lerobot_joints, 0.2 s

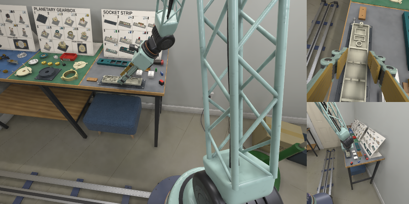R joints 5 32 127 -95 -39 -147, 719 151 46, 29 60 -75, 90 -43 0, 53. Torso joints 18. Base. Camera 53 186 591, 61 -20 -77, -32 -95 0
{"j1.pos": 5.0, "j2.pos": 31.9, "j3.pos": 126.8, "j4.pos": -95.0, "j5.pos": -38.5, "j6.pos": -147.0, "grip.pos": 30, "t1.pos": 17.8, "forward.pos": 0.0, "left.pos": 0.0, "turn_left.pos": 0.0}

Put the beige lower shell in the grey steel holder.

{"j1.pos": 5.0, "j2.pos": 32.4, "j3.pos": 126.9, "j4.pos": -94.2, "j5.pos": -38.6, "j6.pos": -148.0, "grip.pos": 24, "t1.pos": 17.8, "forward.pos": 0.1, "left.pos": 0.1, "turn_left.pos": 0.0}
